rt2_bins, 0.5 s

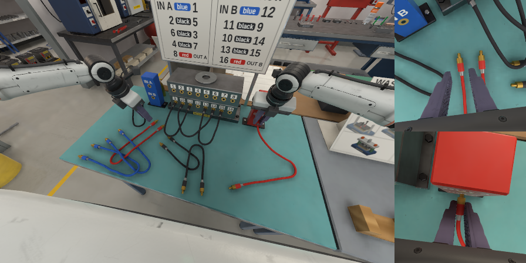R 585 -186 922, 28 -3 -96, -10 -99 0, 15. L 524 320 924, 24 -13 -96, -46 -89 0, 33. Base. Head 10 52. Camera 144 13 1358, 61 11 -79, 17 -98 0

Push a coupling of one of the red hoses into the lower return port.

0 132 128 127 128 128 128 255 128 128 128 128 128 128 190 128 128 128 128 128
